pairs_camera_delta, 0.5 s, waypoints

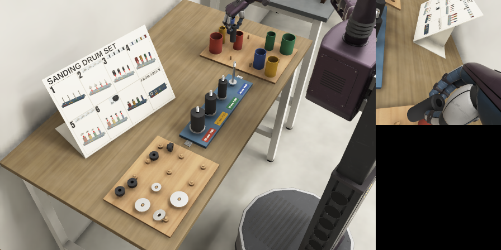R 180 -385 1608, 0 67 75, -95 24 -21, 17, tips 13 24 104, 21 53 105, 5 54 105, -8 33 50, -18 33 45. Base. Camera 1107, 0 -67 -74

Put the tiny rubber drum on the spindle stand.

position x=-3 y=+39 z=-99 rotation rx=-0.3 ry=+6.1 rz=+6.7 grip=-15 thumb thumb_x=+3 thumb_y=+22 thumb_z=-9 index index_x=-3 index_y=-11 index_z=-4 middle middle_x=-1 middle_y=-10 middle_z=-5 ring ring_x=-1 ring_y=+2 ring_z=-3 little little_x=+0 little_y=+1 little_z=-1 | base forward=+0 left=+0 turn_left=+0.0
